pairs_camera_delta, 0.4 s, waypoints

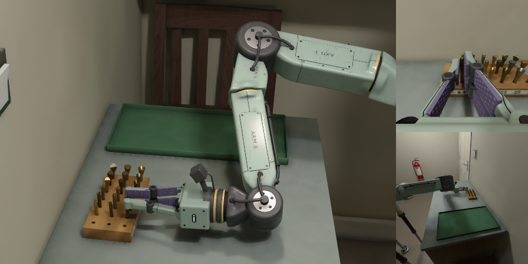R -121 130 1245, -99 -4 12, 13 -49 86, 6. Base. Camera 790, 4 -87 -49

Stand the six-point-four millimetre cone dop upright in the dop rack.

position x=+0 y=+3 z=+2 grip=-6 | base forward=+0 left=+0 turn_left=+0.0
